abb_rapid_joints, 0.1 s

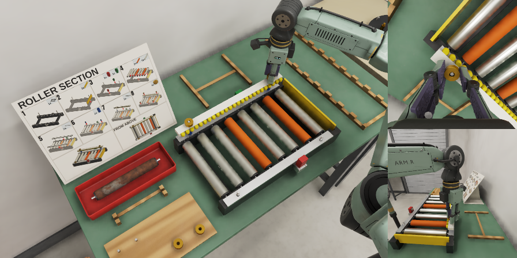R joints 64 116 -86 90 115 -94 164, 730 -132 988, 0 0 -100, -71 71 0, 26. Torso joints 618. Base. Camera 236 486 1815, 46 -29 -84, -55 -84 -2
MoveAbsJ [63.6,115.6,-85.6,90.3,115.5,-94.2,163.6], vmax, fine, tool0;
g_MoveTo 25.6;
Set_torso [618.3];
Set_base [0.0,0.0,0.0];

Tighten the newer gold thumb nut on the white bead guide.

MoveAbsJ [63.5,115.6,-85.6,90.3,115.5,-94.2,163.6], vmax, fine, tool0;
g_MoveTo 39.8;
Set_base [0.0,-0.1,0.0];
